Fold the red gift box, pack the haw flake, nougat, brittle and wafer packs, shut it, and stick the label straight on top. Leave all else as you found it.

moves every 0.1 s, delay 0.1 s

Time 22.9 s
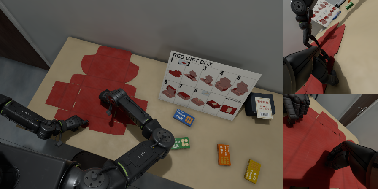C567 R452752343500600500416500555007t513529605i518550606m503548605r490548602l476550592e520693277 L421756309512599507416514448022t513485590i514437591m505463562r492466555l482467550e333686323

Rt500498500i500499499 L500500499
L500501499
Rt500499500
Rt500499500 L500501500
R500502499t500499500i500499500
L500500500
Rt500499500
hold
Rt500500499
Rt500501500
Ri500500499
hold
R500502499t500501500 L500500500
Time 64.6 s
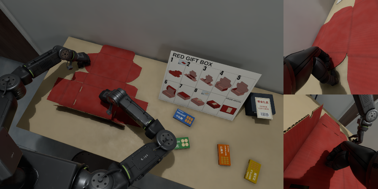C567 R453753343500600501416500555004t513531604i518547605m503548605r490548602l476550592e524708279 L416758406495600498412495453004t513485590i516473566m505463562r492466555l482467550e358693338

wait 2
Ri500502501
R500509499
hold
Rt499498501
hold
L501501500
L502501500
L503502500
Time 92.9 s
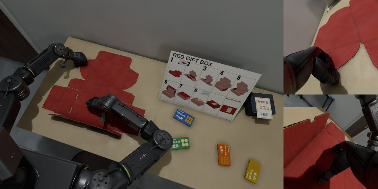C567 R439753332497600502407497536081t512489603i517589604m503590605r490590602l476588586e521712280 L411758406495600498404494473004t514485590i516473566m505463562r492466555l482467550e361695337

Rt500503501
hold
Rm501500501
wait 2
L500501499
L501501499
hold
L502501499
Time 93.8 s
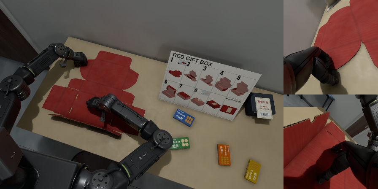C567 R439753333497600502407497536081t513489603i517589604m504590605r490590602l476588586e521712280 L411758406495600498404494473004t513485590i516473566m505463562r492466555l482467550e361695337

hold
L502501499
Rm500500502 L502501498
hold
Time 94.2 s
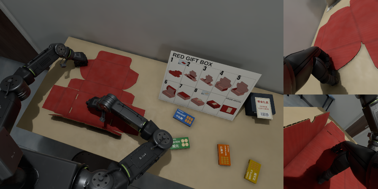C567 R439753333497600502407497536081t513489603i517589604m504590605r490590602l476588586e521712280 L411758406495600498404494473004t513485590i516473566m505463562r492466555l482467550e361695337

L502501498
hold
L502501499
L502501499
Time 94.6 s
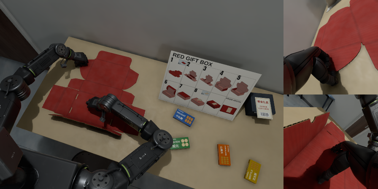C567 R439753333497600502407496536081t513489603i517589604m503590606r490590602l476588586e521712280 L412758406495600499404494473005t512485590i516473566m505463562r492466555l482467550e361695337

hold
L502502499
hold
Rm501500501 L501501499
hold
L501501499
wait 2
Rm500501500 L501500499
hold
L502499499
L502497499
R500507499t500503500 L502496499
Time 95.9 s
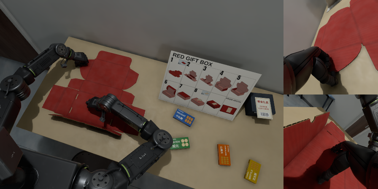C567 R439753333497600502407497536081t513489603i517589604m503590605r490590602l476588586e521712280 L412757406495600498404494473005t512486591i516473566m505463562r492466555l482467550e361695338

L502494499
R500508499 L502493498
L502492498
Rt499504501m500500502 L502492498
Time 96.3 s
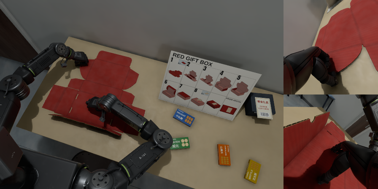C567 R439753333497600501407497536081t513489602i517589604m503590605r490590602l476588586e521712280 L413756405495600499404495473006t512486591i516473566m505463562r492466555l482467550e360694338

R500508499499500499500 L503492499
L503491499
Rt499505502 L504491498
Rt500506502
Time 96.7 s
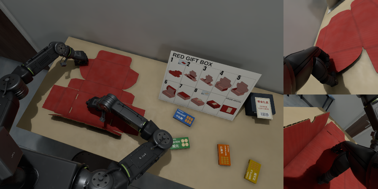C567 R439753333497600502407497536081t513489602i517589604m503590605r490590602l476588586e521712280 L413753405495600498404494473006t511486591i516473566m505463562r492466555l482467550e359693338

Rt500507502
R500508499t500507502
Rt500508502 L502499499
hold
Rt500508502
hold
Rt500509502
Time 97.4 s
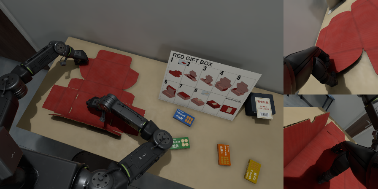C567 R439753333497600502407497536081t513489603i517589604m503590605r490590602l476588586e521712280 L413752405495600498404495473006t511486592i516473566m505463562r492466555l482467550e359692338

L503497499
L505492498
Rm501500501 L508488497
Rt500510503m501499501 L509486496
L510486496
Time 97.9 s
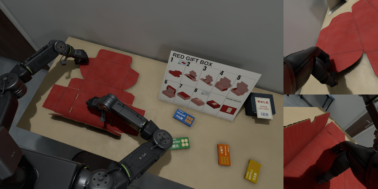C567 R439753333497600502407497536081t513490603i517589604m503591605r490590602l476588586e521712280 L415749405495600498404494473006t511486592i516473566m505463562r492466555l482467550e359691338

L511486496
Rt499509502m501498501 L512487496
L513489495
L513491495
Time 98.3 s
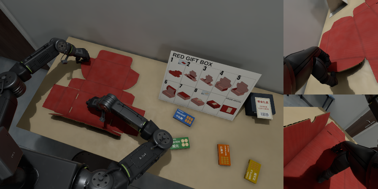C567 R439753333497600502407497537081t513491604i517589604m503591605r490590602l476588586e521712280 L419745404495600498404494473005t511486591i516473566m505463562r492466555l482467550e359689339

Rt499508502m501497501 L513492495
L514493495
L515495494
L516498494
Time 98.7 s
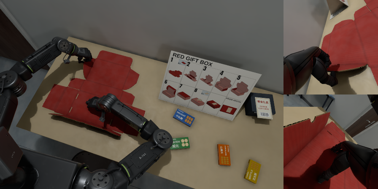C567 R439753333498600501407497537081t513490604i517589604m503591605r490590602l476588586e521712280 L423742402495600498404494473005t511485591i516473566m505463562r492466555l482467550e361687339

Rm501496501 L516500494
L515503495
L514505495
Rt499508502m501496502 L514506495e510500500
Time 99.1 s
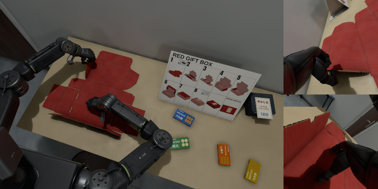C567 R439753333498600501407497537081t513490604i517589604m503591604r490590602l476588586e521712280 L428743401495600498404494473005t512485591i516473566m505463562r492466555l482467550e363688339

Rm501495502 L514506495
Rt498507501 L514506496
L513506496
L512506496
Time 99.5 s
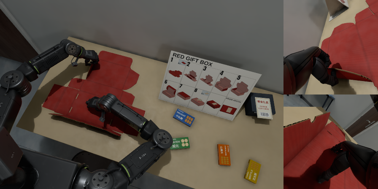C567 R439753333498600501407497537081t513490603i517589604m503591605r490590602l476588586e521712280 L433745399495600498404494473005t513485591i516473566m505463562r492466555l482467550e367688339

L512506496
Rt499508502m501494502 L509505497
hold
hold
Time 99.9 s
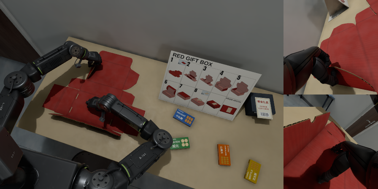C567 R439753333498600501407497537081t513490603i517589604m503591605r490590602l476588586e521712280 L436746398495600498404494473005t513485591i516473566m505463562r492466555l482467550e369689339

Rt498507501
Rt498506501
Rt498505501m501493503
Rt498504500
hold
Rm502493502
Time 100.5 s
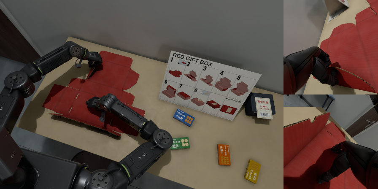C567 R439753333497600502407497537081t513490603i517589604m503591606r490590602l476588586e521712280 L436746398495600498404494473005t513485591i516473566m505463562r492466555l482467550e369689339

hold
Rt498505501
Rm501492502
hold
hold
Rm501492501
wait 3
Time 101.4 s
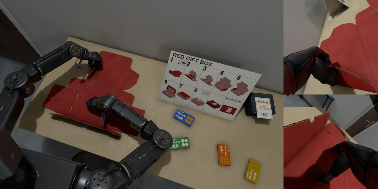C567 R439753333497600501407497537081t513489602i517589604m503590605r490590602l476588586e521712280 L436746398495600498404494473005t513485591i516473566m505463562r492466555l482467550e369689339

hold
hold
Rm502491502
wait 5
Rm501491503
hold
Rm501490503
hold
hold
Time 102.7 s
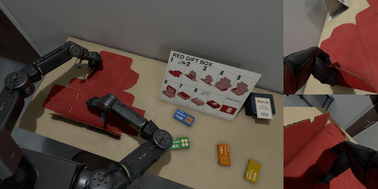C567 R439753333497600502407497537081t513489602i517589604m503590605r490590602l476588586e521712280 L436746398495600498404494473005t513485591i516473566m505463562r492466555l482467550e369689339

hold
hold
hold
Rt497505501m502490502
hold
hold
hold
hold
Rm501490501
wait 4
L501501499
Rm502489502 L503501498
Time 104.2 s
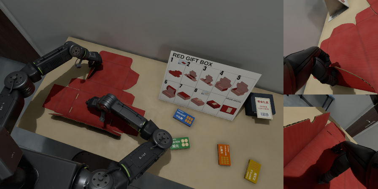C567 R439753333497600501407497537081t513489602i517589604m503590605r490590602l476588586e521712280 L436746398495600498404495473005t513485591i516473566m505463562r492466555l482467550e369689339

L505502498
L506502498
L505502498
Rm502489503 L504502498
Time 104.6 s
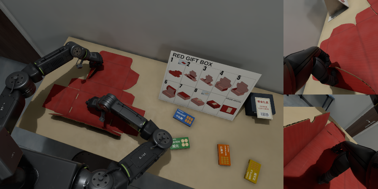C567 R439753333497600501407497537081t513489602i517589604m503590605r490590602l476588586e521712280 L438747398495600498404494473005t513485591i516473566m505463562r492466555l482467550e371689339

L504502498
L504503498
L504503498
L503503498
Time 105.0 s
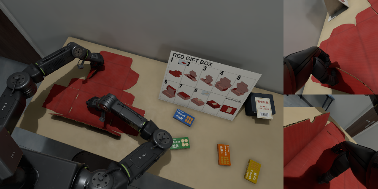C567 R439753333497600502407497537081t513489603i517589604m504590605r490590602l476588586e521712280 L439748398495600498404494473005t513485591i516473566m505463562r492466555l482467550e372690338

L503503499
L502503499
Rm501489502 L502504499
L502504498
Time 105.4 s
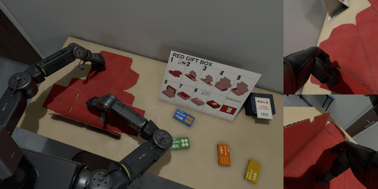C567 R439753333497600502407497537081t513489603i517589604m503590605r490590602l476588586e521712280 L440749397495600498404494473005t513485591i516473566m505463562r492466555l482467550e373690338

L503504498
L503504498
L503503499
L502503499
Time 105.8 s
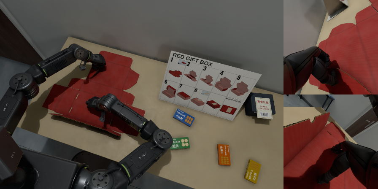C567 R439753333497600502407497537081t512489603i517589604m503590605r490590602l476588586e521712280 L441750397495600498404494473005t513485591i516473566m505463562r492466555l482467550e374691338

L502503499
Rt498505501 L502504499
L502504499
hold
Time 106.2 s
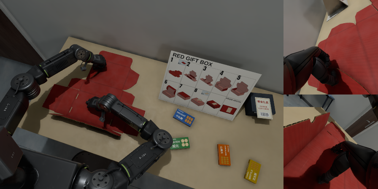C567 R439753333497600502407497537081t512489603i517589604m503590605r490590602l476588586e521712280 L442751397495600498404494473005t513485591i516473566m505463562r492466555l482467550e375692338

hold
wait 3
L500501500
Rm502489501
hold
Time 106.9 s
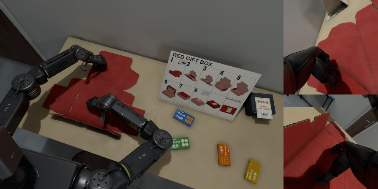C567 R439753333497600502407497537081t512489603i517589604m503590605r490590602l476588586e521712280 L442752397495600498404494473005t513485591i516473566m505463562r492466555l482467550e375692338

L500501500
hold
hold
hold
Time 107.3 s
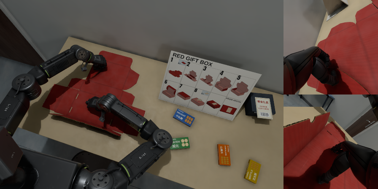C567 R439753333497600501407497537081t513489603i517589604m503590605r490590602l476588586e521712280 L442752397495600498404494473005t513485591i516473566m505463562r492466555l482467550e375692338

hold
Rm502488502
hold
hold
Rm501488503
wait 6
Rt499505500
hold
Rt499505501
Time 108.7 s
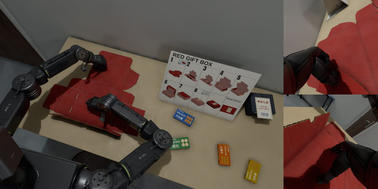C567 R439753333497600502407497537081t513489602i517589604m503590605r490590602l476588586e521712280 L442752397495600498404494473005t513485591i516473566m505463562r492466555l482467550e375692338

Rt499504501
hold
hold
Rm502488502
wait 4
Rm501488501
hold
hold
hold
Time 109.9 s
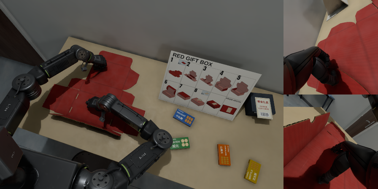C567 R439753333497600502407497537081t513489602i517589604m503590605r490590602l476588586e521712280 L442752397495600498404494473005t513485591i516473566m505463562r492466555l482467550e375692338

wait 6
Rm501489503
hold
hold
hold
hold
L497496500
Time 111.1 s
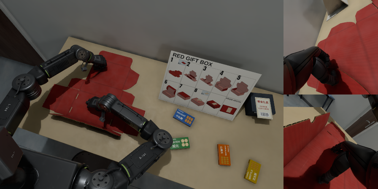C567 R439753333497600502407497536081t513490602i517589604m503590606r490590602l476588586e521712280 L442752397495600498404494473005t513485591i516473566m505463562r492466555l482467550e375692338

L493491501
L487485503
Rm501488502 L482481505
L479481506
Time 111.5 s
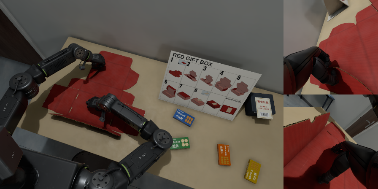C567 R439753333497600502407497536081t513490602i517589604m503590606r490590602l476588586e521712280 L438748398495600499404494473004t513485591i516473566m505463562r492466555l482467550e371690338

L477481506
L477480505e481487502
L479478503500501500500
Rm501488501 L482477501502505500500
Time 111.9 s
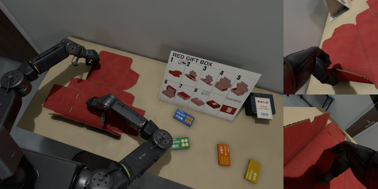C567 R439753333497600502407497536081t513490602i517589604m503590605r490590602l476588586e521712280 L431741400495600499404495473004t513485591i516473566m505463562r492466555l482467550e364686339

L484478498503509499500
L487483496505513499500
L490487495505515498500
Rm502489502 L493490494506517498500
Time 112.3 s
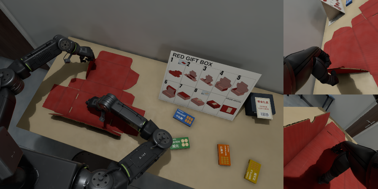C567 R439753333497600502407497536081t513489602i517589604m503589605r490590602l476588586e521712280 L426735399496600505401497485004t513485591i516473566m505463562r492466555l482467550e358684339

L494492494506517498500
L495493494506517498500
L495493493506516499500
L495493494506516499500
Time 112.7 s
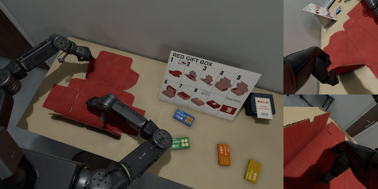C567 R439753333497600502407497537081t513489602i517589604m504589605r490590602l476588586e521712280 L425732398500599512400500505004t513485591i516473566m505463562r492466555l482467550e355684339

Rm501489502 L495493494505516499500
Rt500504501 L496494494505515498500
L496495495504513499500
L497496496504510499500
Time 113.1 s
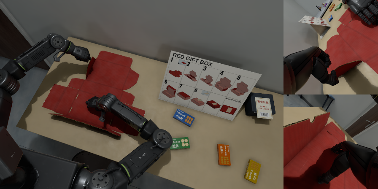C567 R439753333497600502407497536081t513489602i517589604m504589605r490590602l476588586e521712280 L423730396505598518403500523004t513485591i516473566m505463562r492466555l482467550e353685338

L497497497503508500500
Rm501489503
Rt500505501
hold
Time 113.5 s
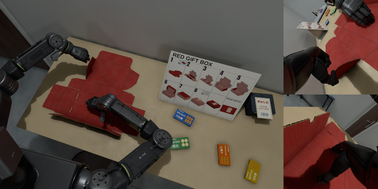C567 R439753333497600502407497536081t513490603i517589604m503590605r490590602l476588586e521712280 L422729395506598521404500530004t513485591i516473566m505463562r492466555l482467550e352685338

hold
Rm501489502
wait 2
Li500500503m500500501
Lt501503506i500496519m500500509r500500503l500500501
Lt501512512i501474537m499493525r500501518l501502510
Lt502521512i501451536m498470539r498482541l499494530
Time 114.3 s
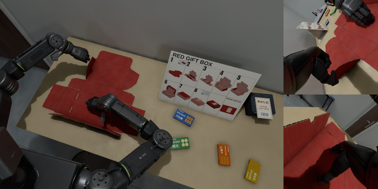C567 R439753333497600502407497536081t513490603i517589604m503590606r490590602l476588586e521712280 L423729395506598521404500530006t514486594i516472577m505464567r492467557l482467551e353685338

Lt500522507i502447520m498451533r498455544l496468539
Lt500514502i500461502m499455518r498444528l493449527
Rm501490501 Lt498506500r500463508l494456509
Lt498502500m501489500r500484498l498475496
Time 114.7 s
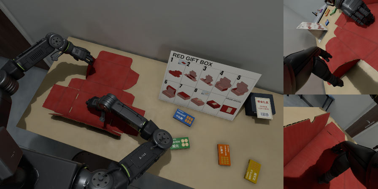C567 R439753333497600502407497536081t513490603i517589604m503590606r490590602l476588586e521712280 L423729395506598521404500530081t514509604i518415606m503417606r489421604l477431592e353685338

Lr500493498l500490496
Ll501494497
Lt500501500i500499500
Ll500498499
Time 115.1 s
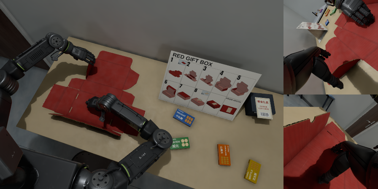C567 R439753333497600501407497536081t513489602i517589604m503590605r490590602l476588586e521712280 L422729395506598521404500530081t513510603i518411604m504410606r489411602l476414587e353685338

hold
Rm501490502
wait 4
Rm501490503
hold
hold
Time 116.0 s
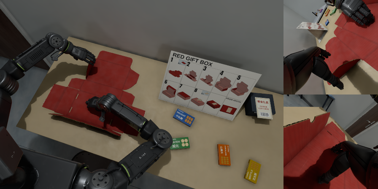C567 R439753333497600502407497536081t513490603i517589604m503590605r490590602l476588586e521712280 L423729395506598521404500530081t513511603i518412605m504410606r489410602l476412586e353685338

hold
hold
hold
Rm501490502
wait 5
Rm501490501
hold
hold
hold
hold
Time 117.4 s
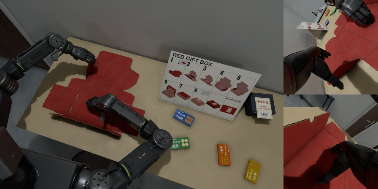C567 R439753333497600501407497536081t513490602i517589604m503590605r490590602l476588586e521712280 L422729395506598521404500530081t513511603i518412605m504410606r489410602l476412586e353685338

hold
hold
hold
Rm501490502
hold
hold
hold
Rm501490503
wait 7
Rm500490502
hold
hold
Rm501490501
hold
hold
hold
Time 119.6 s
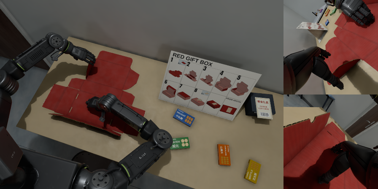C567 R439753333497600501407497536081t513490602i517589604m503590605r490590602l476588586e521712280 L422729396506598521404500530081t513511603i518412605m504410606r489410602l476412586e353685338

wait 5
Rm501491502
hold
hold
Rm501491503 Lt500499500i500501500m500501499r500501500
L501503500t500494501i500506500m500506499r500507500l500504502e503498501
L501507501t500489501i500511500m500512499r500512500l501509504
L502512503t500485501i500510500m500512500r500512500
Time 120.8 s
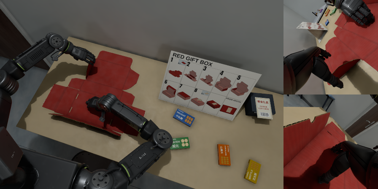C567 R439753333497600502407497536081t513490603i517589604m503590606r490590602l476588586e521713280 L423730396506598521404499530075t513505604i518419606m504416605r489417602l476416588e353684338

L502517504500500499500t500487500i500511499m500513500r500512500l500505503
L502520504t500488500i500513500m500513500r500513500l500507502
L502520504t500487500i500512500m500512500r500512500l500512502
L503520505t500494500i500506500m500511500r500511500l500515501
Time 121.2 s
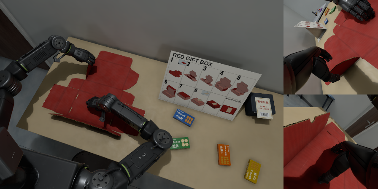C567 R439753333497600502407497536081t513490603i517589604m503590606r490590602l476588586e521713280 L423736397507598520404500530044t513489605i518434605m504432605r489433602l477427591e356688338

Rm501491501 L503520505500500500500t500496500i500505500m500505500r500505500l500506500
L502518504t500497500i500504500m499504500r500503500l500505500
L501516503
L501512502t500501500i500499500m499500500r500501500
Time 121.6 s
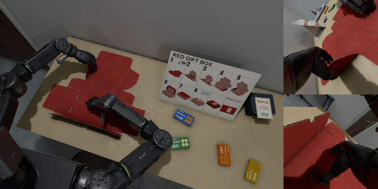C567 R439753333497600501407497536081t513490603i517589604m503590605r490590602l476588586e521713280 L424742399507598520404501530033t513484605i518439605m503439605r489438602l477436592e360691338

L502509502500500500500t500494499i500503500m500502500
L501505501t500498500i500501500m501500500
Lt500495499i500503500m501501500
Lt500501500i500499500
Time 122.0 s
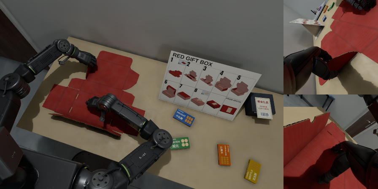C567 R439753333497600501407497536081t513490603i517589604m503590605r490590602l476588586e521713281 L425745399507598520404501530029t513482604i518440605m504440605r489439602l477437592e362692338

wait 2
Rt501505501
Rm501491502 Lt500497500i500504500m500504500r500504500l500504500
Lt500496500r500505500l500505500
Li500505500m500504500r500505500l500505500
Lt500497500i500505500m500504500r500505500l500505500
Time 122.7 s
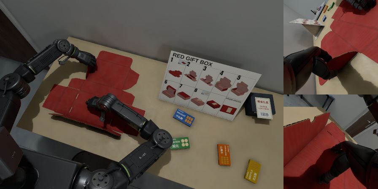C567 R439753333498600501407497536081t513490603i517589604m503590605r490590602l476588586e521713281 L425745399507598520404501530023t513479604i518444605m504444605r489443602l477441592e362692338

Lt500497500i500505500m500504500r500505500l500505500
Lt500497500i500505500m500504500r500505500l500505500
Rm500490503 Lt500497500i500505500m500504500r500505500l500505500
Lt500497500i500505500m499504500r500505500l500505500
